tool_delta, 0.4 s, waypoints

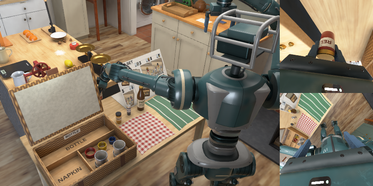R 380 466 1144, 0 100 0, 100 0 2, 110. L -264 981 1313, -43 90 -2, 6 1 -100, 45. Base. Camera 1102, 1 60 80, 100 -1 0

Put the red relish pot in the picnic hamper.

R499500500 L545554422497502497492 B500500500
